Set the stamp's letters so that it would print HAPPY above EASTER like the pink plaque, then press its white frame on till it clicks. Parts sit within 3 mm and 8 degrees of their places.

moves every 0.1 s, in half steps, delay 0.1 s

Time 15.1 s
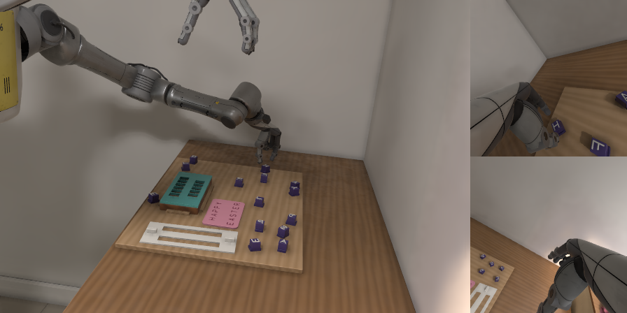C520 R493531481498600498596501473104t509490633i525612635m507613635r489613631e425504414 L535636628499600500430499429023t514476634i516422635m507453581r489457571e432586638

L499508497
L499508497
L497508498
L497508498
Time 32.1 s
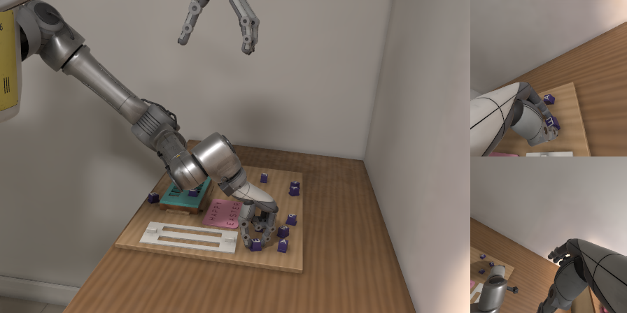C520 R492531480498600498596501473104t509490633i525612635m507613635r489613631e426504414 L522642503499600499405498470007t516467635i517433637m507453580r489457571e453601573

Lt501488496i502512495m500500496r500500497
Lt501487496
Lt501486496i502512496m500500497r500500497
Lt501487496m500500497r500500497
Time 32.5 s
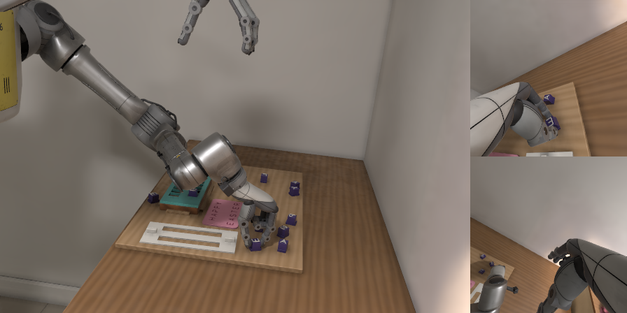C520 R493531480498600498596501473104t509490633i525612635m507613635r489613631e426504414 L522642503499600499405498470006t516466634i517435636m507453577r489457568e453601573

Lt501488496m500500497r500500497
Lt501488496m500500497r500499497
Lt501488497m500500497r500499497
L497488501
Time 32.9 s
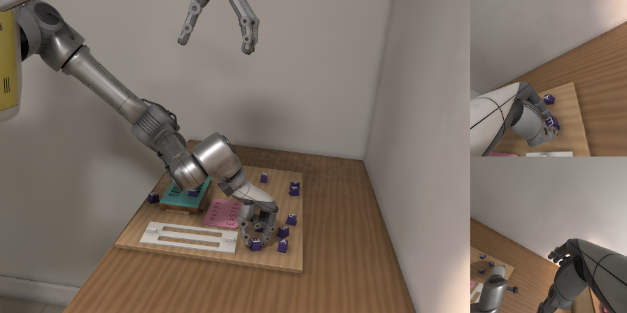C520 R492531480498600498596501473104t509490633i525612635m507613635r489613631e426504414 L522642503499600499405498470006t516466634i517435636m507452574r489456565e453601573

L497478501t501488497m500500497r500499497
L493462503t501487496m500500497
L490450508t501487496m500500497r500499498
L480446518503504499500t501487497m500499497r500498499
